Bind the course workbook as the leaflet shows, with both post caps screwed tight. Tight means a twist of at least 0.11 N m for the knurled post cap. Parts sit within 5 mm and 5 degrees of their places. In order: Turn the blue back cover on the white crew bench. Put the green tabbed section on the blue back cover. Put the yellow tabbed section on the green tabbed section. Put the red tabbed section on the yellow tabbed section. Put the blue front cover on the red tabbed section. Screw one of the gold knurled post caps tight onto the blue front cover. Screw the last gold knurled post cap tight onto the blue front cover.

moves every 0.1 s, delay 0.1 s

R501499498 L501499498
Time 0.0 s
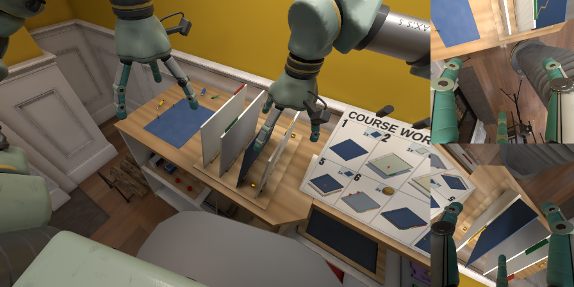C549 R540579331500600500405500531142t500418647i571541647m429541647e600530294 L470557335500600500595500469142t500582647i571459647m429459647e405522325 E517549

E490500
E465500
E433500
E411500
E410500
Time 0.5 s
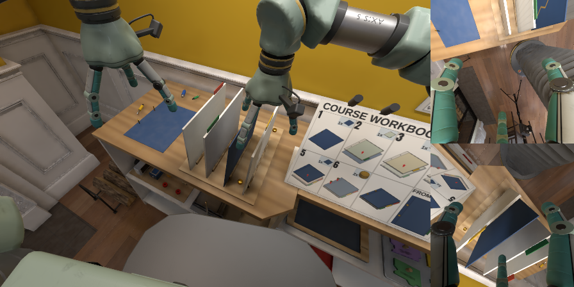C549 R524579336500600500401500515142t500418647i571541647m429541647e588530310 L454557329500600500599500485142t500582647i571459647m429459647e391522309 E508549

L501498499 E432500
hold
hold
hold
hold
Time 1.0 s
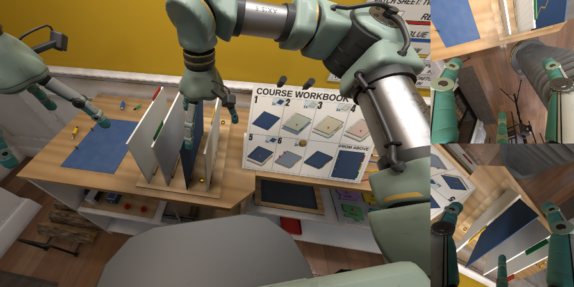C549 R493579338500600500401500486142t500418647i571541647m429541647e563530331 L428557312500600500599500514142t500582647i571459647m429459647e374522275 E492549

hold
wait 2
B500503498
B499510492
B498520485
B497530477
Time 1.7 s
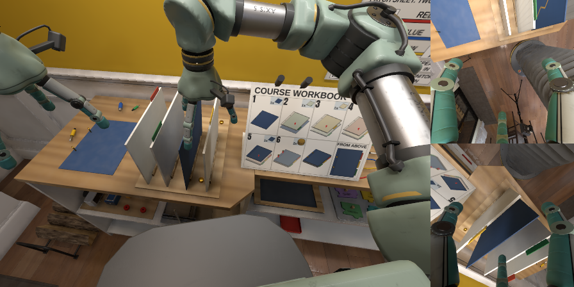C549 R493579338499600500401499486142t500418647i571541647m429541647e561530332 L428557311500600500599500514142t500582647i571459647m429459647e373522273 E491549

B496539470
B495547464
B495554460
B495559456
B495562453
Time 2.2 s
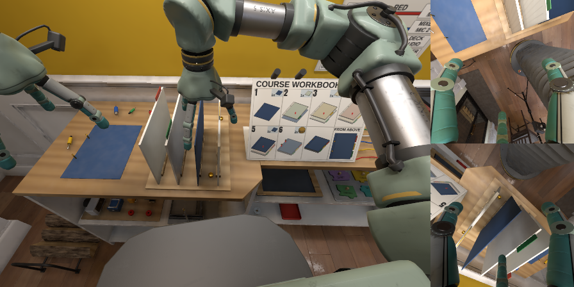C549 R493579338500600500401500486142t500418647i571541647m429541647e563530334 L428557311500600500599500514142t500582647i571459647m429459647e375522273 E491549

B495563451
B495563452
B496561454
B496558457
B496552460
